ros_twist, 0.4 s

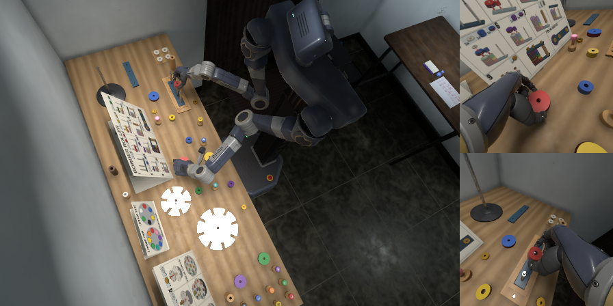R 381 -376 126, 42 5 -91, 12 -99 0, 17, tips 15 25 124, 15 68 125, 7 44 68, -10 41 60, -21 40 54. L 508 0 30, -23 -35 -91, -84 54 0, 32, tips 15 -14 124, 15 -78 125, 6 -45 63, -10 -43 56, -22 -42 51. Base. Camera 656 430 1393, -26 -26 -93, -89 44 13

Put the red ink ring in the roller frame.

right_twist: {linear: {x: 0.000, y: 0.001, z: -0.027}, angular: {x: 0.00, y: 0.00, z: 0.00}}
right_gripper: {position: 0.001}
right_thumb: {thumb_x: 0.000, thumb_y: 0.000, thumb_z: 0.000}
right_index: {index_x: 0.000, index_y: 0.000, index_z: 0.000}
right_middle: {middle_x: 0.000, middle_y: 0.000, middle_z: 0.000}
right_ring: {ring_x: 0.000, ring_y: 0.000, ring_z: 0.000}
right_little: {little_x: 0.000, little_y: 0.000, little_z: 0.000}
left_twist: {linear: {x: 0.000, y: 0.000, z: 0.000}, angular: {x: 0.00, y: 0.00, z: 0.00}}
left_gripper: {position: 0.017}
left_thumb: {thumb_x: 0.000, thumb_y: 0.000, thumb_z: 0.000}
left_index: {index_x: 0.000, index_y: 0.000, index_z: 0.000}
left_middle: {middle_x: 0.000, middle_y: 0.000, middle_z: 0.000}
left_ring: {ring_x: 0.000, ring_y: 0.000, ring_z: 0.000}
left_little: {little_x: 0.000, little_y: 0.000, little_z: 0.000}
cmd_vel: {linear: {x: 0.000, y: 0.000}, angular: {z: 0.000}}
